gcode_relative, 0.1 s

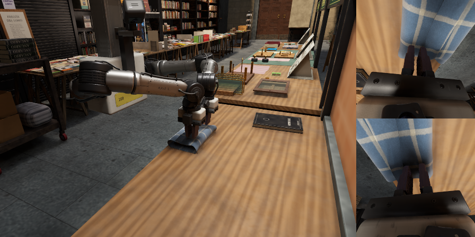R 562 -158 62, 0 0 -100, 100 7 0, 16. L 558 -30 64, 0 0 -100, -100 -6 0, 10. Camera 949 -854 472, -50 77 -40, 85 53 -3

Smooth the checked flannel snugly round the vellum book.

T2 G91 G1 X1.6 Y-0.2 Z-0.6 A0.0 B0.0 C0.0 S9.3
